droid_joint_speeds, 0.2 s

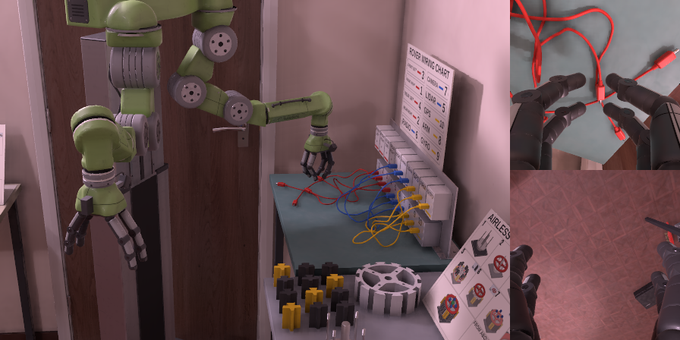R joints 63 6 87 23 111 158 44, 296 -618 297, 0 0 -100, 100 7 0, 126, tips 18 -74 147, 18 74 147, -18 74 147, -18 -74 147. L joints 48 -33 85 41 38 -114 47, 326 473 81, 0 0 -100, -53 -85 0, 20, tips 19 18 147, 18 -18 146, -18 -18 147, -18 18 147. Torso joints 822. Base. Camera 1062 -1501 918, -41 83 -37, 89 45 1

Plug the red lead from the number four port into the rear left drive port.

[0.00, 0.00, 0.00, 0.00, 0.00, 0.00, 0.00, 0.00, 0.000, 0.000, 0.000, 0.000, 0.000, 0.000, 0.000, 0.000, 0.000, 0.000, 0.000, 0.000, 0.05, -0.02, -0.18, 0.01, -0.13, 0.26, 0.01, 0.84, 0.000, 0.000, 0.000, 0.000, 0.000, 0.000, 0.000, 0.000, 0.000, 0.000, 0.000, 0.000, 0.000, 0.000, 0.000, 0.00]
